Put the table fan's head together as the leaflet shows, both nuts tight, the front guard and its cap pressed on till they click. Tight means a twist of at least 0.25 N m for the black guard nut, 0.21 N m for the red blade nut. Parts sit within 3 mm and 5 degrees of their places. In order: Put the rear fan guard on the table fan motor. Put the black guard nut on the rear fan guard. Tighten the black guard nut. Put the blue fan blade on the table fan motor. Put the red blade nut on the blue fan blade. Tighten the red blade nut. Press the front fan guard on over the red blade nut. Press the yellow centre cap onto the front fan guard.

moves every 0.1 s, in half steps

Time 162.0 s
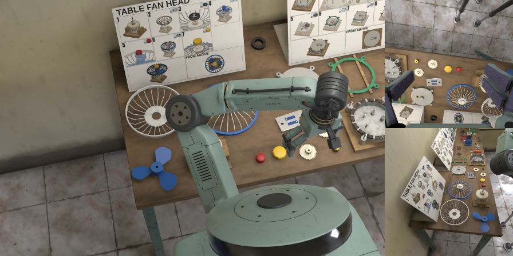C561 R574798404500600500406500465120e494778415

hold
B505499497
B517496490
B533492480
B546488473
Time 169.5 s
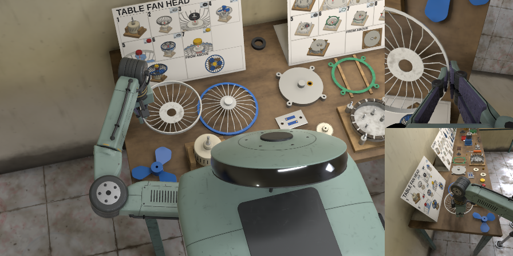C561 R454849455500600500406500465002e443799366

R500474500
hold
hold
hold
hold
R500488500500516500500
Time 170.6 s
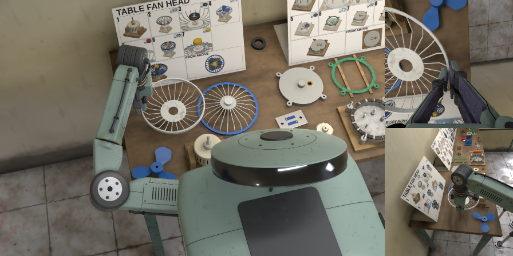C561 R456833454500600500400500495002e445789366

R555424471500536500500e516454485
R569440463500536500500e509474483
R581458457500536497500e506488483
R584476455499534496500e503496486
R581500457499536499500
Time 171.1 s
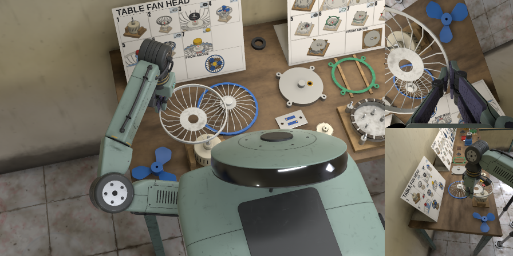C561 R472819446499600501403499525002e448782362

R569518465499534499500
R547532477499526499500
R523542489500514497500
R507550496500506497500e493526496
R501550499e494522497
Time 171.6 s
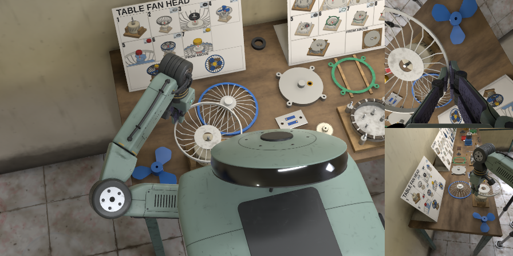C561 R485826440500600501411499546002e446788361

R500542500499500499500e496518498
R501530499
R500514500
R500504500
hold
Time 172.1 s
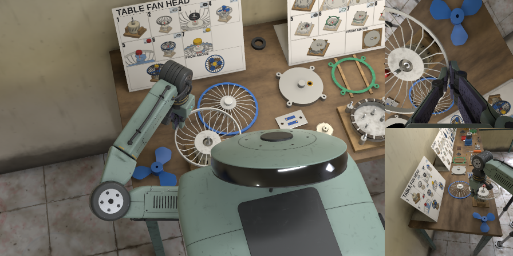C561 R485834440500600500411500546002e445791360

hold
R501502501
R503506500
R503510500
R500514500
R500516500
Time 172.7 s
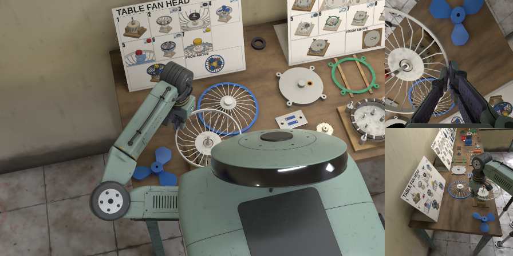C561 R485836440500600500411500547002e445792360

R500518500
R500516500
R500512500
R500506500
R500502500
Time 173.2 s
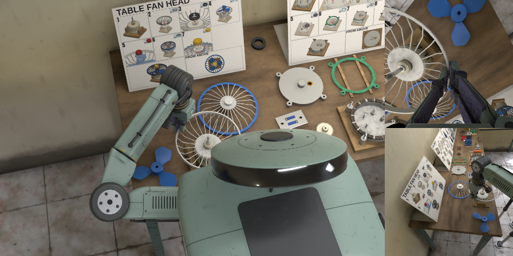C561 R485840440500600500411500546002e445794360

hold
hold
R500498500500500500514
R500498500500500500511
hold
hold
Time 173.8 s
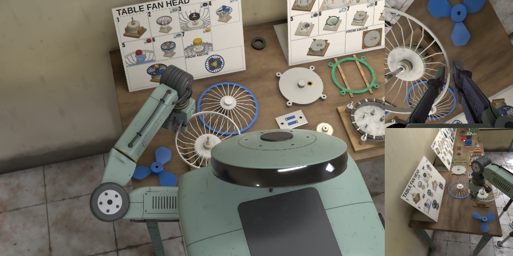C561 R485840440500600500411500546017e445794360

hold
R500498500
R500488500
R501478501500500500540
R507464504500496500540e505472509
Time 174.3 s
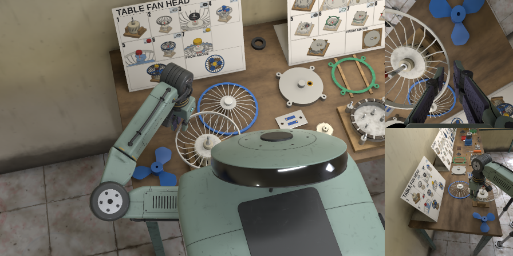C561 R486837440500600500411500546020e445793361

R515456513500492500540e508462520
R537462534500488500540e508456550
R559478554500486500539e512458580
R573494566500486500500e517458597
R580504571500486500500e522464603
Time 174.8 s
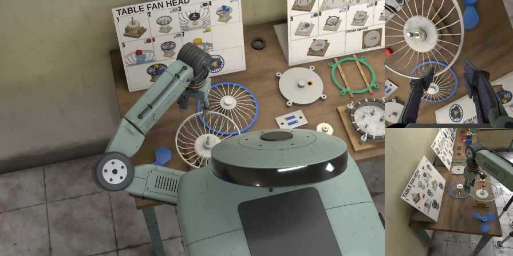C561 R499830452500600500407500536061e447782376

R581508572500486500500e526476607
R581512572501484499500e523506615
R580512571501484499500e528512611
R583512571501486499500e540500605
R583512571503486500500e549494596
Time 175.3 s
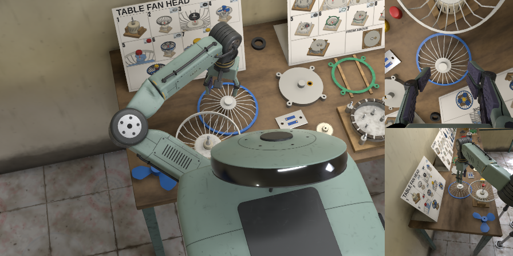C561 R520833471500600499403500523069e455780405

R583510571503486500500e549518602
R578510569503486500500e553522598
R580510571501486499500e561510588
R580510573501484499500e570500580
R577512576503484500500e573502575
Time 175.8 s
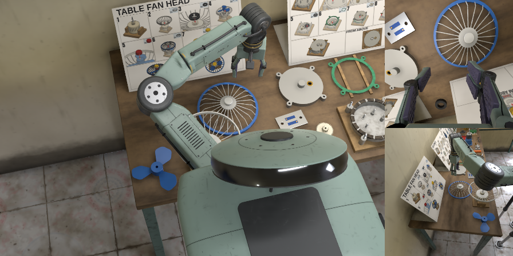C561 R541835490500600499400500510069e471782430

R571516579503486500500e576508569
R565520584501486499500e577512565
R555526588501486499500e577518559
R546530593503486500500e577522556
R534536597503486500500e576528549
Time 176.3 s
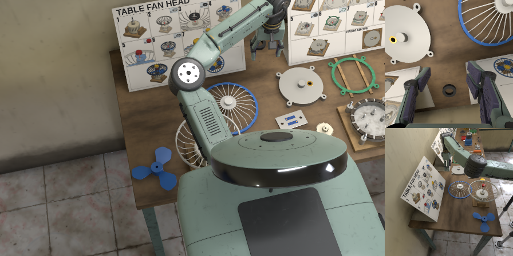C561 R556841512500600499400500497069e492786447

R521538598503484500500e575532545
R507544601503484500500e572538539
R493546600503486500500e571538535
R482544589503486500500
R478540579503484500500
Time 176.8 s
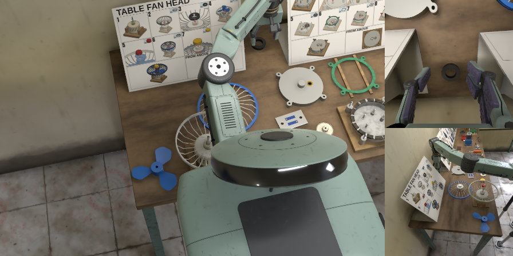C561 R557851535500600499401500484069e512795457

R481532556503486500500
R485522533501486501500
R488510517
hold
R497502503503500500500
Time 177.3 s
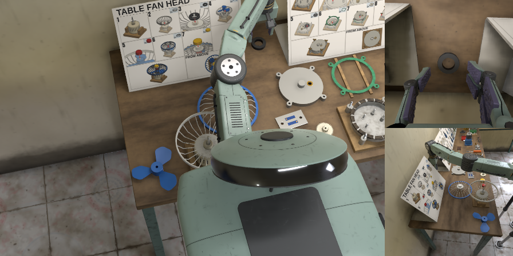C561 R554856543500600499403500476069e521800460

hold
hold
R500510497
R500524497
R500540497
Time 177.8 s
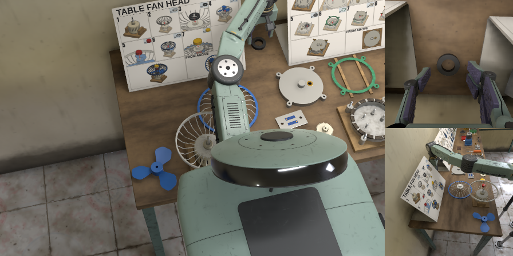C561 R554859543500600500403500476069e519801460

R502548496
R502542496
R500526500500500500474
R500512500
R500506500
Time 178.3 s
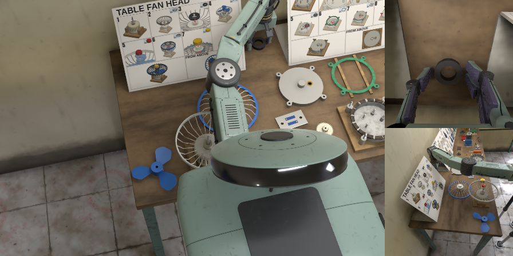C561 R554867543500600500403500476061e517806460

hold
hold
hold
hold
R500492500e503488500
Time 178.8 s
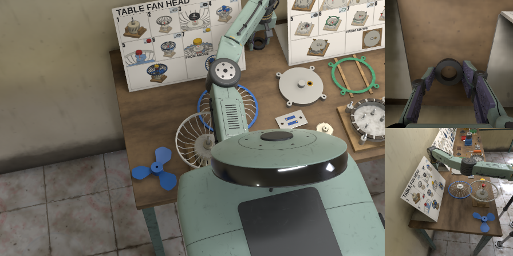C561 R554867543500600500403500476052e517806460

R500484500
R500466500
R500454500
R500446500
R501448501
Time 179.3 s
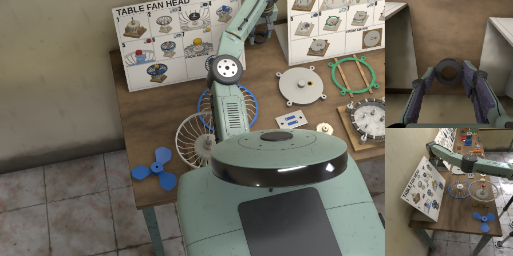C561 R554857543500600500403500476051e518801459

R500460500
R500476500
R500490500
hold
hold
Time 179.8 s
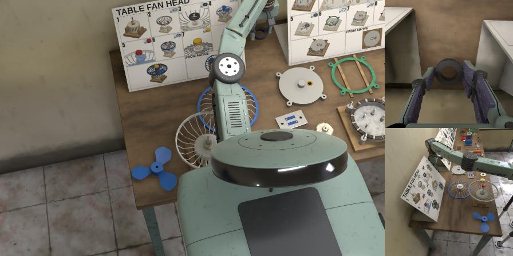C561 R554852543500600500403500476051e519798459

R505496490500486500500
R511490476500472500500
R514478454500468500500e451470486
R515468431500468500500e437460477
R510462414499468499500e427456469
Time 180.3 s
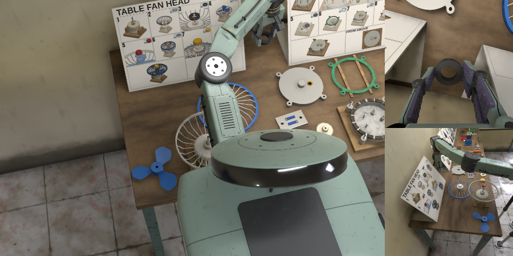C561 R557847531499600501412500453051e510793456

R500458404499466499500
R483452403497466500500
R466456406496468498500
R449460413496468498500
R436462423497466500500e420484446
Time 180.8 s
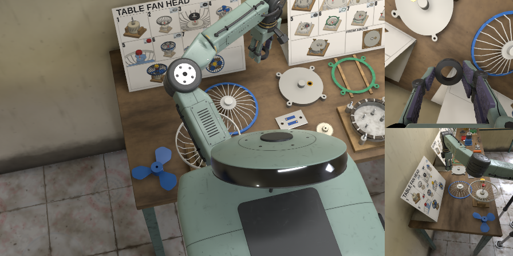C561 R550836507500600501430501429051e489782444

R425462428497466500500
R416464436497468500500
R411470446497468500500
R407470450497466500500e439480426
R407472453497466500500e444480423
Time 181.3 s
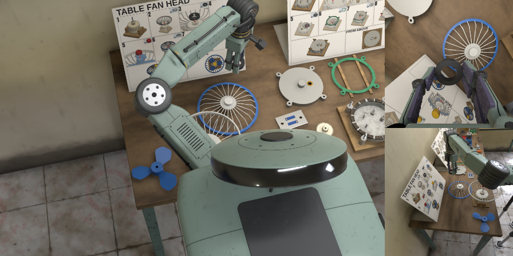C561 R528828492500600501454501411051e470778426

R405470452497468500500e447482420
R403470452497468500500e452484419
R404472453500466500500e457486417
R404474453500466500500e463490417
R404472450499466501500e469490417
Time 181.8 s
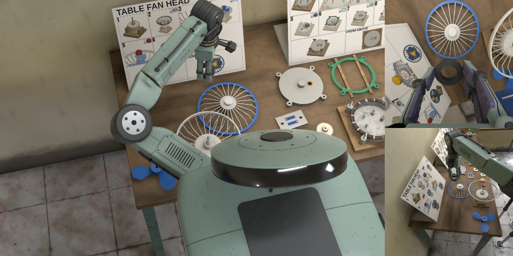C561 R503820479500600501483501401051e458774404

R401476450497466500500e473492418
R405484452497468500500e477496423
R414498458499468501500e480502429
R430512464499468501500e485504440
R456522476499466501500e490506460
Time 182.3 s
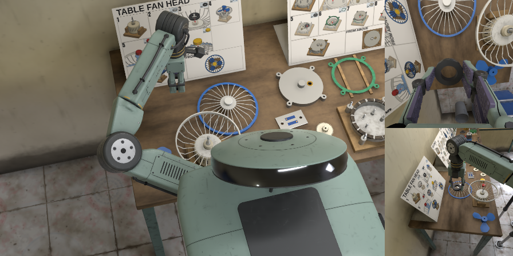C561 R481819467500600500513500401051e452774385

R479524489500468500500e491514484
R496516498500480500500e493514498
R499508501
hold
R500500500
B499500500
